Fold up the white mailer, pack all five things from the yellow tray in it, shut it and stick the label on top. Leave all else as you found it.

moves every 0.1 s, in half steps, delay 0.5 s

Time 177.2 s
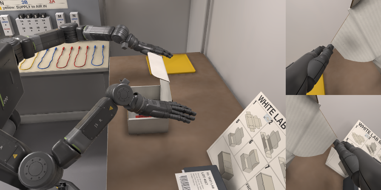C533 R520644421528596505595472512030t556604575i527643597m504654602r483643600l460622585e430634364 L513644537528596498404528500030t555396574i527357597m504347602r483355598l460377585e406612573

R474504507 L476502489t506502501
R468502508t508497500 L472500488503502500500t508503501e487494510
R466498511t509497500 L470500484t510503500
R464496517t511496500 L466498478t511504500
R461496523t513496500e498500496 L465496470t514505499
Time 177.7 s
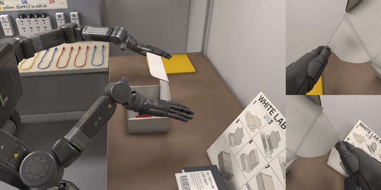C533 R517644423527596505596472510027t548606574i527643597m504654602r483643600l460622585e430635365 L511644534528596497404528499027t548393574i527357597m504347602r483355598l460377585e405612574

R465494528 L470494466t517506499
R470496528t515495499 L475496467t514504500
R478498528t511495499 L482498468t511504500
R482498526500496500500t510496499 L485498468502504501500t509504499
R493498522503486500500 L495498473499516502500
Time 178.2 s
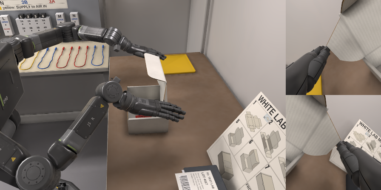C533 R509644425527596505596472510027t548606575i527643597m504654602r483643600l460622585e428636362 L503644531529596497404529499027t548394575i527357597m504347602r483355598l460377585e400612577

R505498517504472501500 L506500482497526500500t505502499
R517500508506466499500t503499499 L519500492494534501500t504502499
R523500503507466501500 L525500497493534499500t503501500
R522500502506476499500t502499500 L522498497494524498500t502501500
R518498504503488500500 L516498492498512499500t500500501
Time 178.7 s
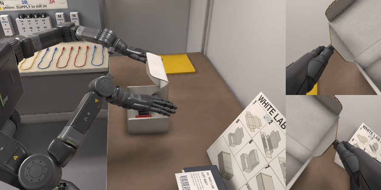C533 R505644432527596506595473512032t561602574i527643597m504654602r483643600l460622585e429637364 L499644524528596497404528502032t561398574i527357597m504347602r483355598l460377585e401612577

R507498513t502499500 L510498485t501501500
R499496524t501499500 L503496474t500501500e513494490
R494488533499500504500t501500500 L498488468501500506500t499500500e518486486
R493480535498500509500 L496480463500500510500
R494482523498500509500t501500500 L497482475501500508500t499499500
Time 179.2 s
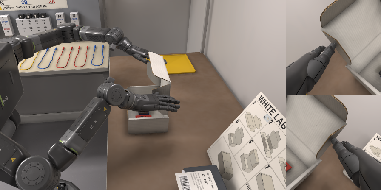C533 R509644434524596517590472534032t561602574i527643597m504654602r483643600l460622585e428637363 L504644523526595485407529524032t562399574i527357597m504347602r483355598l460377585e402613576

R495490509 Li501500500
Rt498501500 L496494492t499499500
Rt498501500i504501499 L496494492t498499500i504500500
Ri505501499 Lt497499500i505500500
R495500503500498497500 L496498492502502497500t496499499
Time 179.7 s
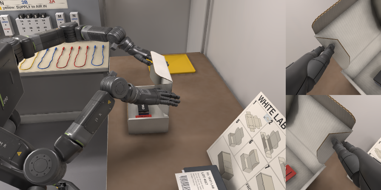C533 R510642441519597517591477534031t560602574i523643598m504654602r483643600l460622585e432634369 L505642516521596484406524524031t558398574i523357597m504347602r483355598l460377585e406611572

R495506503499498494500t499501499i506501499 L493504492501502496500t496498499i506500500
R490510503499498492500i507501499 L491510493502502491500t496498499
R483516502500498487500t498501499i507501499 L485516493503502487500t498499500i507499500
R476522501499496479500i508501499 L478522493503504480500t497499500i508500500
R472526500498496473500t497500500i508500499e468536470 L473526492505504474500i508500500
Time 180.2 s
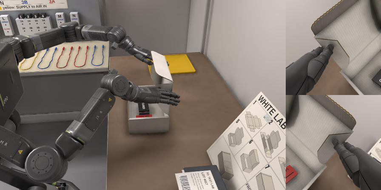C533 R509642441519597517591476534031t558603575i523643597m504654602r483643600l460622585e432634369 L505642516522596485406525523029t554396575i522358598m504347602r483355598l460377585e407610572

R470530502499498469500t498500501i509500499e464540469 L471532492506502469500t499500501i509501501
R469534504499498466500t498500501i509498501 L470536489505502468500i509501502
R469540504499496466500i510498501 L470538489504504465500i510503503
R472542503500496464500i510498502 L473540489506504464500i510504504
R475546503499496463500t499501500i511498500 L477544490506504464500i510505505
